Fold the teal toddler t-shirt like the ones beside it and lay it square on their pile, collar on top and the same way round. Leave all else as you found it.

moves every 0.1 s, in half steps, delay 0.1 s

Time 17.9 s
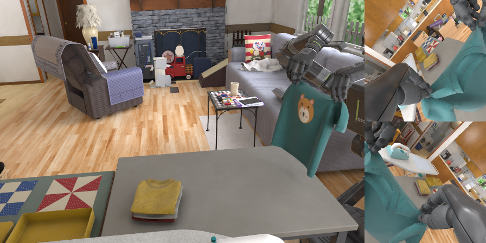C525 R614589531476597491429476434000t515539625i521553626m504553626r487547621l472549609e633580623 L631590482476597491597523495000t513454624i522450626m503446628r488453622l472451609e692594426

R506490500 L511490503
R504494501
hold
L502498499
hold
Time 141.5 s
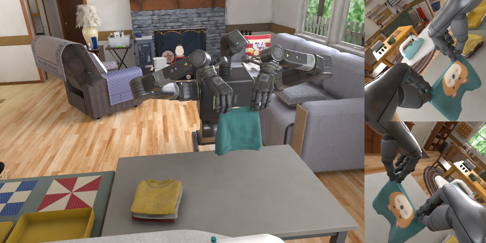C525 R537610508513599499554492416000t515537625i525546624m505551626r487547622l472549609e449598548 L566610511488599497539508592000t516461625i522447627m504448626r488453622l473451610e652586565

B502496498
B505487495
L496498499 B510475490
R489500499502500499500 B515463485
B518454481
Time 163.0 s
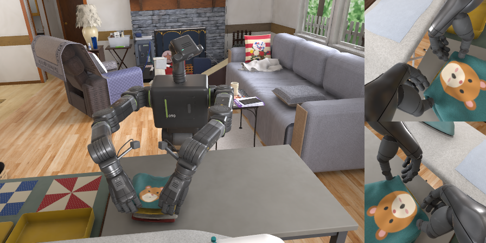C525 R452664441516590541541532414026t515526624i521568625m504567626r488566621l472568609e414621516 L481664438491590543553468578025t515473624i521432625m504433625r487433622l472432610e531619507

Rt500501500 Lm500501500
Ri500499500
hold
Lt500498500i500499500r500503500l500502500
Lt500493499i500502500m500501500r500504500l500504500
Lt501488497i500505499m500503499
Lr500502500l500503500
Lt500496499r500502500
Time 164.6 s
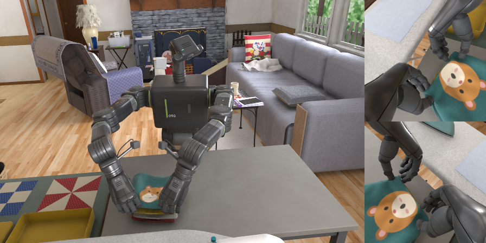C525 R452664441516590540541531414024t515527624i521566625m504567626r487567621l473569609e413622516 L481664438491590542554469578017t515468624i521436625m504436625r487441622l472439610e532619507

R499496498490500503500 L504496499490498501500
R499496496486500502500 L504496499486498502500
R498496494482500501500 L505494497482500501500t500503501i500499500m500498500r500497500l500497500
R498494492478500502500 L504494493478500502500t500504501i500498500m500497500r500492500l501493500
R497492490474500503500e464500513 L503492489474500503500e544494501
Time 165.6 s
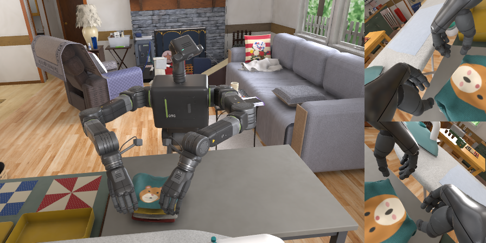C525 R450660434512599502540497408024t515527624i521566625m504567626r487567621l473569609e396622523 L482660431488599504553503584023t515472625i521434625m504434625r487433622l473431610e556615507

R487448512490500501500 L519450510490500501500
R483450515494500500500 L519450516494500502500
R482462519 L515462519
R485476521 L512476522499500498500
R486486524501498502500 L510484524499502498500
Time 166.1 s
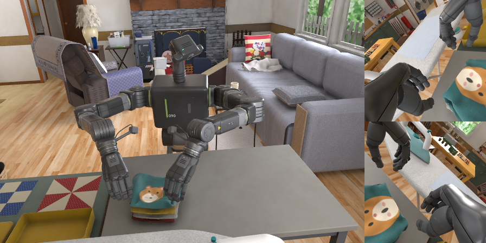C525 R445650437512599497540492409024t515527624i521566625m504567626r487567621l473569609e389619527 L487650435488599499553508584023t515472625i521434625m504434625r487433622l473431610e564610509

R487486528501496502500 L511486528499504498500e520488507
R488486534501496502500 L513488534499504498500e525486510
R489486538501494502500 L514486538499506498500e525486510
R490488542499494502500 L515488542501506496500
R491490546501492502500 L517490543501508496500
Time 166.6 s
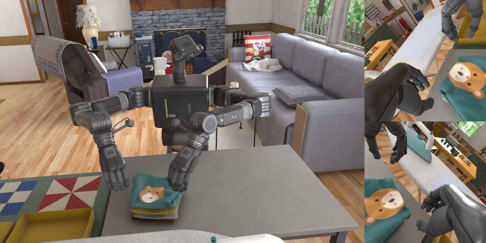C525 R442647446510599496544492411024t515527624i521566625m504567626r487567621l473569609e382618533 L490647443490600498557507582023t515472625i521434625m504434625r487433622l473431610e572606512

R490492550501492504500e472494526 L516492547501508496500
R491492554501490504500 L517492551501510496500
R494492557501490504500 L519492557499510496500
R493494562501488504500 L520492559499510496500
R494494566502488506500 L522492560501512496500
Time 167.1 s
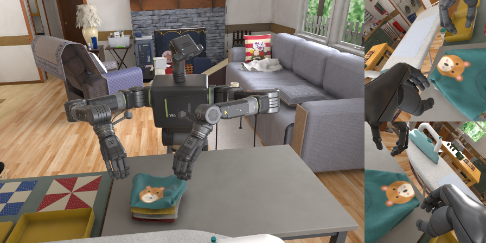C525 R439645461507600497553494415024t515527624i521566625m504567626r487567621l473569609e374617541 L495645457494600498564505576023t515472625i521434625m504434625r487433622l473431610e582605516

R493494570502488506500 L523494564503514495500
R495494569502488506500 L521496565501514496500e535494522
R496496565503488505500 L519496563501512496500e530492521
R499496558503488505500e482494525 L517496556501512496500e525494518
R498498548501490504500 L516500545501510496500
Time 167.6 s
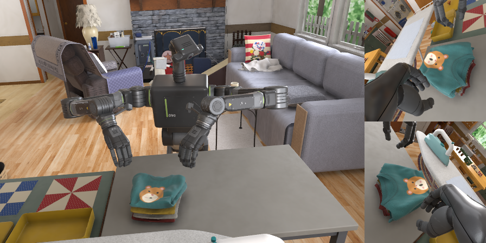C525 R437645479501600499562499421024t515527624i521566625m504567626r487567621l473569609e367617550 L500645474498600499573502568023t515472625i521434625m504434625r487433622l473431610e591604522

R499496535501492504500 L513496534501506498500
R499498527 L509498527501504498500
R500498516 L504498515
R502498506500498500500 L502498506500502500500
L501498502
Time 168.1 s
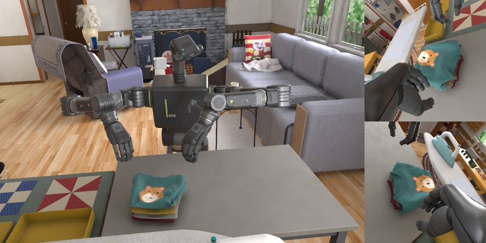C525 R437645484500600499565500424024t515527624i521566625m504567626r487567621l473569609e365617553 L502644479500600500576500565023t515472625i521434625m504434625r487433622l473431610e594603524

hold
Rt500499500i500501500m500501500r500501500l500501500 Lt500501500i500499500m500499500r500499500l500499500
R502500506498502501500t500494500i500506500m500506500r500507500l500506500 L499500504498498501500t500507500i500494500m500494500r500493500l500493500
R503504512494504500500t500493500i500507500m500507500l500507500 L498502507494498502500i500493500m500493500
R507510519487506499500 L496506509490494501500m500495500
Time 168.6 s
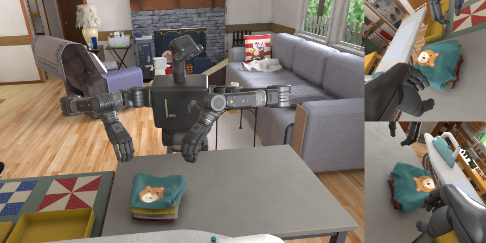C525 R437645485500600498564498423034t515523625i521571625m504572626r487572621l472574609e364617554 L502645480499600498575502566034t515477625i521429625m504429625r487428622l472426610e594604525

R510514524484508500500 L493512514484492502500
R513522526480512501500 L491518515478490504500t500501500
R515528527475512500500 L489522515474488505500
R517530525473512499500 L489526515472488505500
R516532521473510499500 L489528515472488503500
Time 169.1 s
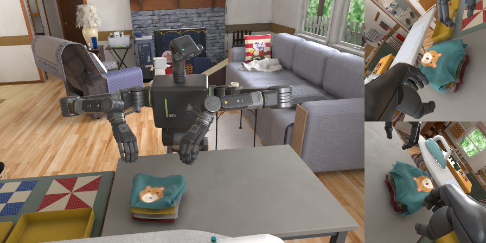C525 R441652490498597477556482419038t515520624i521573625m504574626r487574621l472576609e360621560 L499650482497597478568518571038t515479625i521426625m504427625r487426622l472424610e595606525

R516532514473508501500 L489528513474490503500
R515532511473508501500 L490530511474494505500e491522488
R514534507473506501500 L494530508474496505500e491530488
R513532503473502501500 L494530508474498503500e490536486
R513534495476500502500 L491532498476498502500
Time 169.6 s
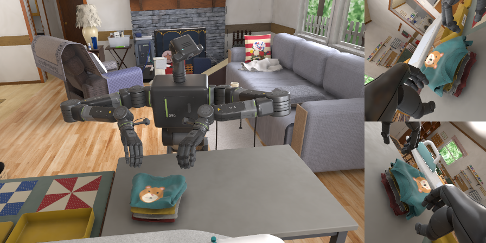C525 R444661492496589454551462423038t515520624i521573625m504574626r487574621l472576609e360629562 L497659484496589455563537568038t515479625i521426625m504427625r487426622l472424610e593613521

R511532485478500502500 L490530486478498502500
R510530481480500501500 L491528480480500501500
R507524480484500502500e508522490 L491524480484500500500
R506518482488500501500 L494518483488500501500
R503510487492500500500 L495512489492500500500
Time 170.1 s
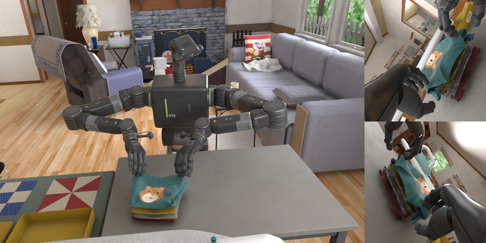C525 R446669486495580440552451430038t515520624i521573625m504574626r487574621l472576609e361637560 L494666478496580441562549561038t515479625i521426625m504427625r487426622l472424610e589623518

R501506496496500501500 L497506495
L500500500498500501500
hold
L502498501
hold
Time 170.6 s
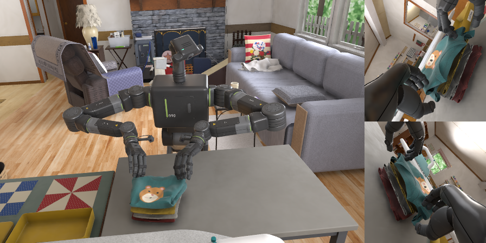C525 R446670485495579439552450431038t515520624i521573625m504574626r487574621l472576609e362638560 L493667477495579439562550560038t515479625i521426625m504427625r487426622l472424610e589624518

hold
R500498500
R499498498 L502498499
hold
R502496501
R502496501
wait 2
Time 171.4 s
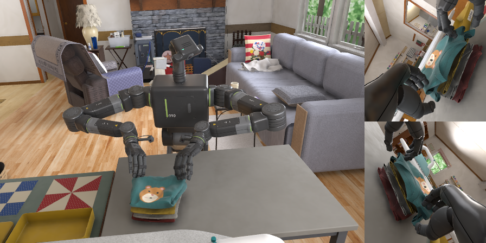C525 R446669485495579439552450431038t515520624i521573625m504574626r487574621l472576609e362637559 L493667477495579439562550560038t515479625i521426625m504427625r487426622l472424610e589624518

hold
R501496496498500501500 L497498497
R501496489 L496496491
R501496487 L495496489
R501496487 L495496489498502501500
R501496487 L493496489
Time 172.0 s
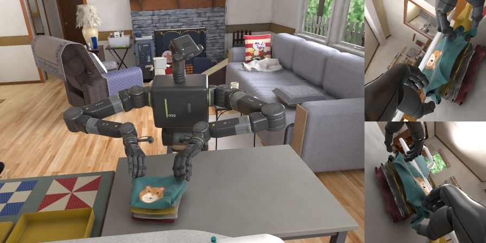C525 R446669482495579439552450431038t515520624i521573625m504574626r487574621l472576609e362638558 L492666475495579439562550560038t515479625i521426625m504427625r487426622l472424610e588624517

R501494487 L493496489
hold
hold
R501498502
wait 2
R500500500t500504500i500497500m500496500r500498500l500498500 L502498501t500497500i500502500m500503500r500503500l500501500
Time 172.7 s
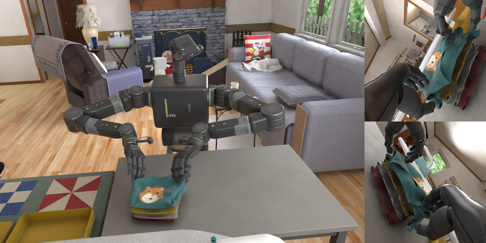C525 R446669480495579438552450431038t515520624i521573625m504574626r487574621l472576609e363637557 L491666473495579438563551559038t515479625i521426625m504427625r487426622l472424610e587624517

Rt500506500i500495500m500494500r500495500l500496500 L504498499501498502500t500494500i500504500m500505500r500505500l500503500
R501500502i500495500m500494500l500496500 Lm500505500r500505500
R501500502t500505500i500495500m500494500r500496500l500495500 L502500501t500495500i500504500m500505500r500505500l500504500
Rt500504500i500495500m500494500r500496500l500495500 Lt500496500i500504500m500505500r500505500l500504500
R501500502t500504500i500495500m500494500r500496500l500495500 Lt500496500i500504500m500505500r500505500l500505500
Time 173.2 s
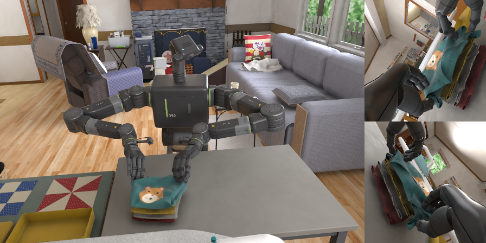C525 R446669480495579439552450431023t515528625i521566626m504565626r487567621l472569609e363638558 L492667473495579439562551560024t515472625i521432625m504434625r487434622l472429610e588625517

R501500502t500504500i500494500m500494500r500496500l500495500 Lt500496500i500504500m500505500r500505500l500505499
R498500501t500504500i500494500m500494500r500496500l500495500 Lt500496500i500504500m500505500r500506500l500506499
Rt499505500i500493500m500494500r500496500l500494500 L502500501t500495500i500504500m500505500r500506500l500506500
Rt499505500i500492499m500494499r500496500l500494500 Lt500495500i500504500m500505500r500506500
R501502502t500505500i500491499m500493499r500495500l500494500 Lt500495500i500504500m500505500r500506500l500505500
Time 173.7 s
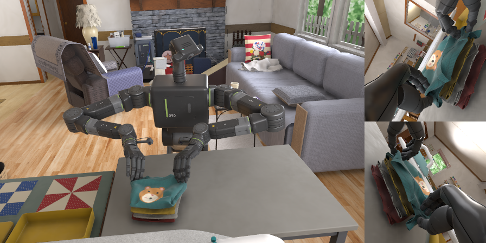C525 R446669480495579438552449431009t515534625i521561627m504555626r487561621l472561609e363638558 L492667473495579439562551560010t515466625i521438625m504442625r487443622l472438609e588625517

R498502501t500505500i500496499m500494500r500495500l500494500 Lt500495500i500504500m500505500r500506500l500506500
R498504501t500506500m500494500r500495500l500494500 L501500502t500495500i500504500m500505500r500506500l500505500
Rt500507499m500494499r500495500l501494500 Lt500494500i500505500m500505500r500506500l501505500
Rt500508499r500495500l501494500 Lt500493500i500505500m500506500l501506500
Rt500507499i500495499m500496498r500494500 Lt500493499i500506499m500506499l500505500
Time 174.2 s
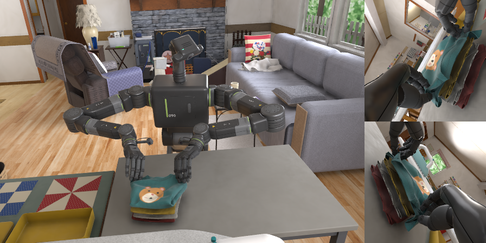C525 R446669480495578438552449432004t515537626i521561627m503552627r487553622l472551610e363638558 L492667473495579439562551560000t515460626i521442626m504449626r487452622l472446609e588625517

Rt501514495i500490497m501494496r500494500 Lt500493499i500508499l500505500
Rt502522491i499485495m501491495 Lt500493498i499506498m500502499
Rt503527488i499483493m501489494 Lt501484494i499510496m500503498
Ri499483494m501488495 Lt502474490i498516494m501506497
Lt503472489i498519494m501507497
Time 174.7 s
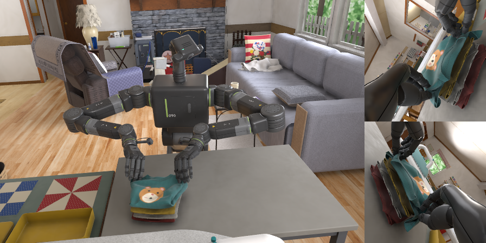C525 R446669479495578438552449432000t515541625i521559626m502552627r487547622l473549610e363638558 L492667473495579439562551560000t515457625i522442627m504454625r487453622l472451609e588625517

Li498519493
hold
Lt503473489
Li498520493
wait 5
R499502502 L502496501
R498498501 L502492501e500486500
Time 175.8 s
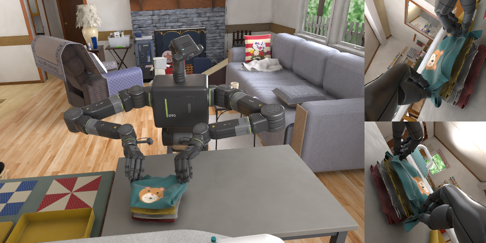C525 R446669479495578438552449432000t515541625i521558626m502552627r487547622l473549610e363638558 L492667473495579439562551560000t514456625i521441628m504454625r487453622l472451609e588625517

R498490499504502499500 L500488500501500498500e498482499
R499484496 L498484501e498486499
R500476494502500501500 L501480502502500499500e498486501
R500472492502500501500 L501476502
R499464490504500501500 L502472499504500499500
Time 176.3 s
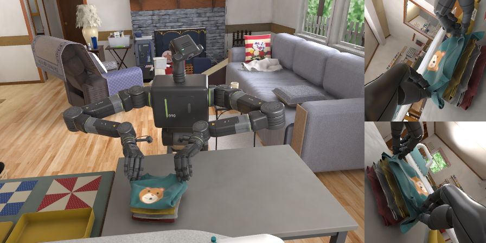C525 R445665478495580440552451430000t515540625i522557626m502552628r487547622l473549610e363635557 L492663473496580440562549561000t514456625i521441628m504454625r487453622l472451609e588620517

R499462488506500500500 L501470498506500498500
R500458484506500498500e505468486 L500462494506500498500
R501456479506500498500 L499460488506500498500
R499450473508500500500 L499454480508500500500
R498448469510500499500 L499450473510500499500e495458505
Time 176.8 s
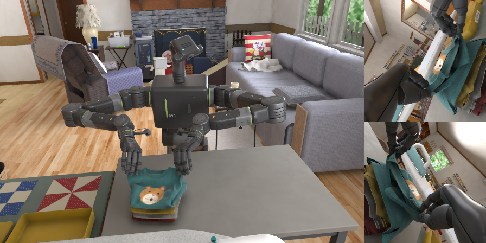C525 R445655473495583445551455427000t515540625i521557626m502552628r487547622l473549610e364627553 L492655471497583444563545563000t514456625i521441628m504454625r487453622l472451609e588613518

R498446469510500499500 L498448469510500499500e493452506
R498448469510500499500 L498446468510500499500
R496448470510500499500 L498446468510500499500
R497448474510500499500 L498444469510500499500
R499446480510500499500 L498444476510500499500
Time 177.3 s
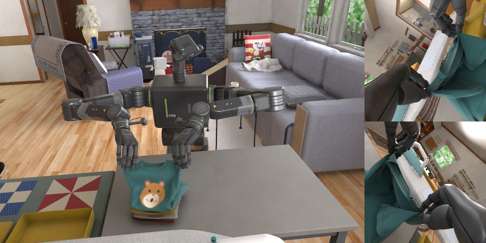C525 R444642465496588454551462423000t515540625i521557626m502552628r487547622l473549610e368618548 L491641462497588453563538568000t514456625i521441628m504454625r487453622l472451609e585602519

R501446487508500500500 L500444484510500499500
R500444494508500500500 L500442494508500500500e492466508
R500442500508500498500 L500442500506500500500e492464510
R501440504506500498500 L501442504506500500500
R502442506506500500500 L502442506506500500500
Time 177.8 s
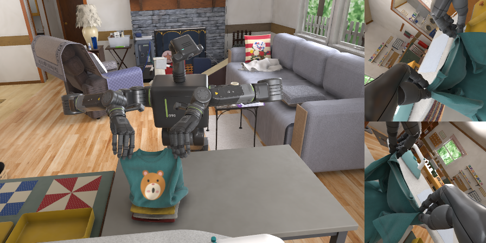C525 R444627462497592461551468420000t515540625i521557626m502552628r487547622l473549610e371610545 L491626459497592460563532570000t514456625i521441628m504454625r487453622l472451609e582593521

R502440506506502500500 L502440506506500500500
R500438506506502500500e513464495 L500438506506500498500i499520492
R500440508506500500500 L500440508506500498500
R500440508506500498500 L501440510506500500500
R503440510504500499500 L503440510506500500500e486470510
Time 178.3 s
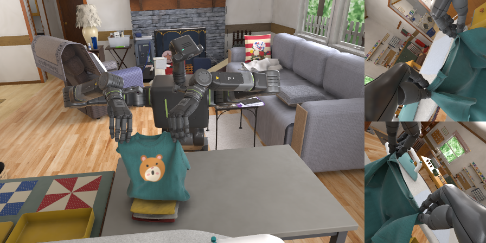C525 R444612464497594467551473418000t515540625i521557626m502552628r487547622l473549610e375602543 L490611460498594466563528572000t515456625i522441627m504455625r487453622l472451609e579587523

R503444510504500501500 L503446512504500499500e488474509
R505448511504500501500 L504448514504500499500e487478507
R505450513504500499500 L505450513
R506450517502500499500 L506450515502500499500
R508452523502500501500 L507452521502500499500
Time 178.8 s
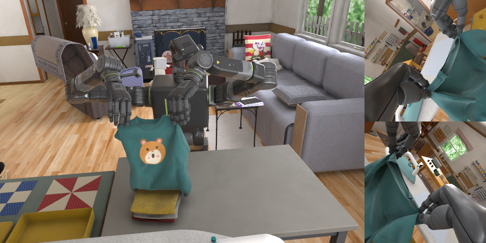C525 R445598467498596471551476417000t515540625i521557626m502552628r487547622l473549610e379595543 L491597463498595470563525573000t515456625i522441627m504455625r487453622l472451609e577581525

R511454526504500499500 L511454528504500499500
R514454531 L513454534
R513456536502500499500 L513458536502500499500
R514458540502500501500 L516458539502500499500
R516460539e511468512 L517462541
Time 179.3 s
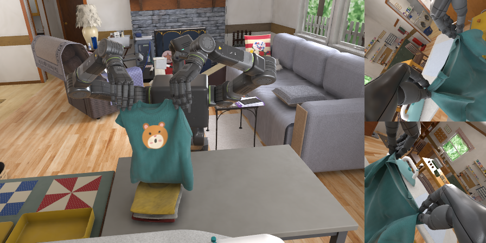C525 R448586475498596473551478417000t515540625i521557626m502552628r487547622l473549610e382588544 L494585471498596472564523574000t515456625i522441627m504455625r487453622l472451609e578576529

R518464539502500499500e509472512 L516464539502500499500e510482522
R516468539 L516468537
R513472536502500499500 L513472536502500499500
R512476532 L512478532
R511480528 L511480528
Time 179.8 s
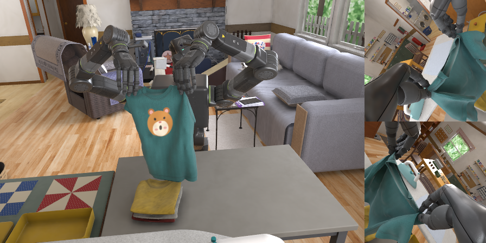C525 R452578484498597475551479416000t515540625i522557626m502552628r487547622l473549610e384582546 L498577481499596473564521574000t515456625i522441627m504455625r487453622l472451609e580572534

R510484524 L510482524
R509486520 L507484521
R506490517 L506490517
R504492514 L504494514502500499500
L502496508
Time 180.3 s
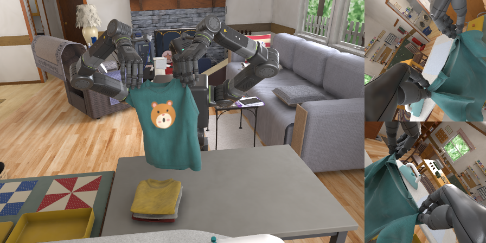C525 R454575490498597475551479416000t515540625i522557626m502552628r487547622l473549610e385580547 L500574486499596474563521574000t515456625i522441627m504455625r487453622l472451609e582571536

hold
hold
hold
hold
hold
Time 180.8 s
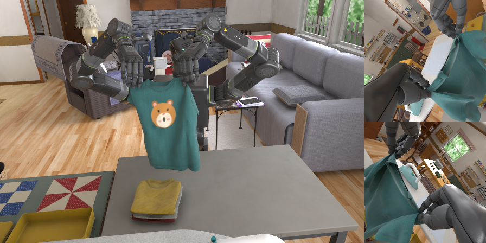C525 R454574490498597475551479416000t515540625i522557626m502552628r487547622l473549610e385580547 L500573487499597474563520575000t515456625i522441627m504455625r487453622l472451609e582571536

hold
hold
hold
hold
hold
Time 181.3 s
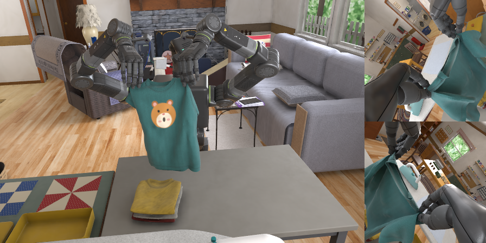C525 R454574490498597475551479416000t515540625i522557626m502552628r487547622l473549610e385580547 L500573487499597474563520575000t515456625i522441627m504455625r487453622l472451609e582571536

hold
hold
hold
hold
hold
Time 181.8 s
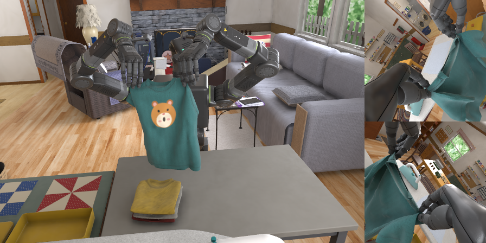C525 R454574490498597475551479416000t515540625i522557626m502552628r487547622l473549610e385580547 L500574487499597474563520575000t515456625i522441627m504455625r487453622l472451609e582571536

hold
hold
hold
hold
hold
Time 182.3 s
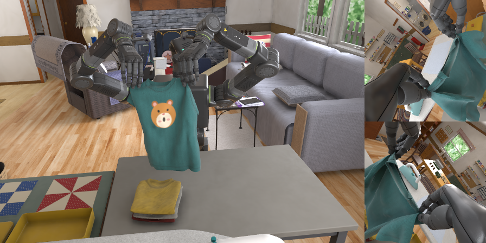C525 R454574490498597475551479416000t515540625i522557626m502552628r487547622l473549610e385580547 L500574487499597474563520575000t515456625i522441627m504455625r487453622l472451609e582571536

hold
hold
hold
hold
hold
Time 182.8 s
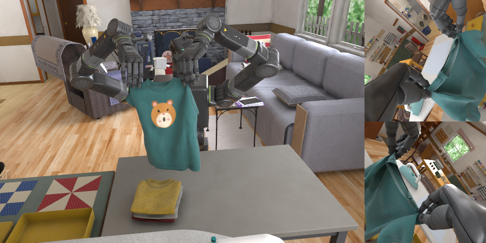C525 R454574490498597475551479416000t515540625i522557626m502552628r487547622l473549610e385580547 L500574487499597474563520575000t515456625i522441627m504455625r487453622l472451609e582571536

hold
hold
hold
hold
hold
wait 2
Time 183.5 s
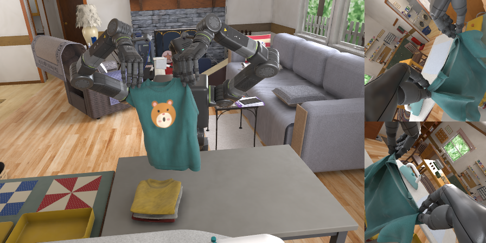C525 R454574490498597475551479416000t515540625i522557626m502552628r487547622l473549610e385580547 L500574487499597474563520575000t515456625i522441627m504455625r487453622l472451609e582571536

hold
hold
hold
B498501500
B493505502
B485510505
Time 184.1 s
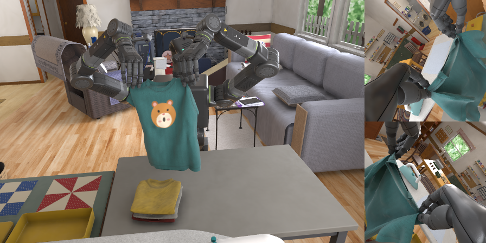C525 R454575490498597475551479416000t515540625i522557626m502552628r487547622l473549610e386580548 L501574487499597475563520575000t515456625i522441627m504455625r487453622l472451609e583571538

B476516507
L509494510499500502500 B468522509
B462527511
B456530513
B451533514
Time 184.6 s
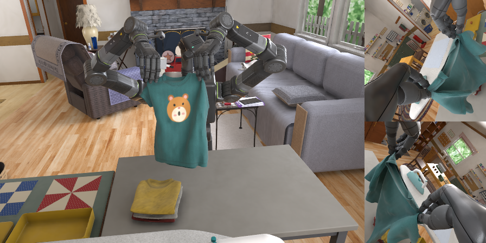C525 R473574507499597474554479418000t515540625i522557626m502552628r487547622l473549610e402580562 L519573506499597474560521577000t515456625i522441627m504455625r487453622l472451609e599571559

B447536516
B444537516
B443538516
B444538516
B447536516
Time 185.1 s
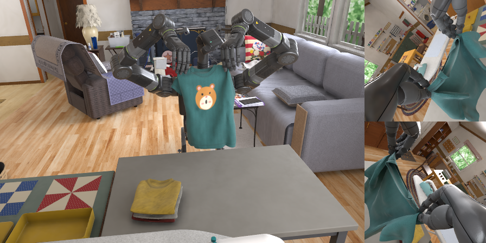C525 R501574535501597474559479422000t515540625i522557626m502552628r487547622l473549610e427580585 L547573537501597474556521580000t515456625i522441627m504455625r487453622l472451609e624571594

R499500498 B450533515
B455531513
B460528512
B466523510
B473518508
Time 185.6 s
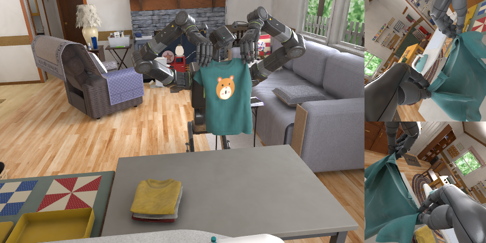C525 R523574559502597474562479425000t516540625i522557626m502552628r487547622l473549610e445580604 L569573562502597474552521583000t515456625i522441627m504455625r487453622l472451609e641572623

B482512505
B491506503
hold
hold
hold
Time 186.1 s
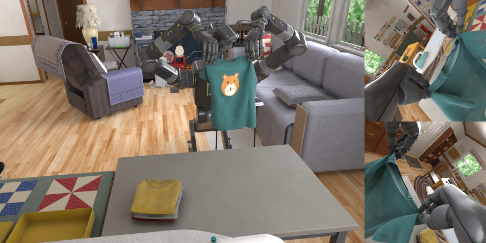C525 R526574563502597475563479425000t516540625i522557626m502552628r487547622l473549610e449580609 L572574567502597474551521584000t515456625i522441627m504455625r487453622l472451609e645572629

hold
hold
hold
hold
hold
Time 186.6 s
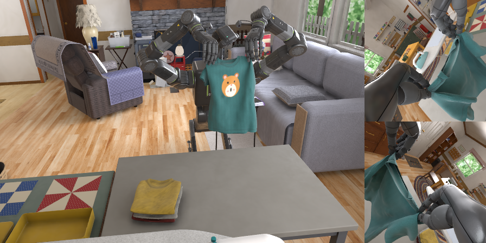C525 R526574563502597475563479425000t516540625i522557626m502552628r487547622l473549610e449580609 L572573568502597474551521584000t515456625i522441627m504455625r487453622l472451609e645571629

hold
hold
hold
hold
hold
